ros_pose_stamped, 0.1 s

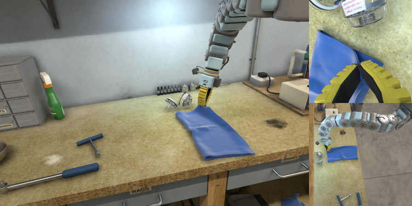R 525 -479 44, 17 22 -96, -10 -97 -24, 0. Base. Camera 300 291 444, 47 -77 -43, -87 -49 -8
pose: {position: {x: 0.5252, y: -0.4793, z: 0.0444}, orientation: {x: -0.988, y: 0.059, z: -0.081, w: 0.118}}
gripper: {position: 0.0000}
base: {forward: 0.0000, left: 0.0000, turn_left: 0.000}

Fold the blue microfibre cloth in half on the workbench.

pose: {position: {x: 0.5246, y: -0.4865, z: 0.0374}, orientation: {x: -0.987, y: 0.045, z: -0.090, w: 0.126}}
base: {forward: 0.0001, left: 0.0000, turn_left: 0.000}
